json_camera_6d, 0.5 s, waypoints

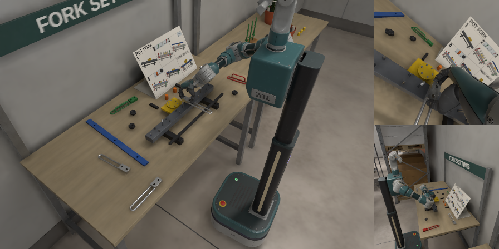R 1 -141 1536, 0 72 70, -80 -42 43, 43, tips 16 17 125, 24 76 125, 7 76 125, -10 43 56, -22 42 51. Base. Camera 1074, 0 -71 -70
{"arm": {"position": [0.001, -0.141, 1.536], "rotation": [-0.604, 0.555, -0.571, -0.797, -0.423, 0.432], "gripper": 0.043, "thumb": [0.016, 0.017, 0.125], "index": [0.024, 0.076, 0.125], "middle": [0.007, 0.076, 0.125], "ring": [-0.010, 0.043, 0.056], "little": [-0.022, 0.042, 0.051]}, "base": [0.000, 0.000, 0.000]}

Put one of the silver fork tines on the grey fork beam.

{"arm": {"position": [0.001, -0.140, 1.539], "rotation": [-0.599, 0.570, -0.563, -0.801, -0.420, 0.426], "gripper": 0.028, "thumb": [0.021, 0.064, 0.106], "index": [0.021, 0.050, 0.118], "middle": [0.006, 0.052, 0.117], "ring": [-0.010, 0.044, 0.055], "little": [-0.021, 0.041, 0.051]}, "base": [0.000, 0.000, 0.000]}
